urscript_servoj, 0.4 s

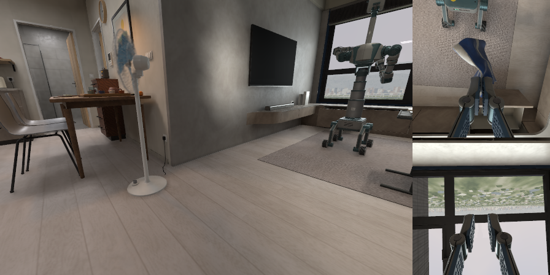R joints 29 -2 -28 128 -14 -94 18, 534 -66 1047, 88 8 -46, -9 100 0, 19. L joints 118 31 -101 98 120 -97 68, 438 123 1109, -18 5 -98, -4 100 6, 2. Torso joints 351. Base. Camera -2905 -519 788, 61 75 -26, 77 -63 -2
servoj([0.4980, -0.0403, -0.4928, 2.2412, -0.2393, -1.6429, 0.3156]) # right
rq_move(206) # right
servoj([2.0673, 0.5484, -1.7564, 1.7107, 2.0963, -1.6955, 1.1865]) # left
rq_move(249) # left
set_torso([0.351])
set_base([0.000, 0.000, 0.0000])

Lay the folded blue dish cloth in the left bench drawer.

servoj([0.4972, -0.0408, -0.4957, 2.2455, -0.2425, -1.6456, 0.3158]) # right
servoj([2.0694, 0.5519, -1.7554, 1.7177, 2.0966, -1.6945, 1.1891]) # left
rq_move(255) # left
set_base([0.081, -0.012, 0.0036])
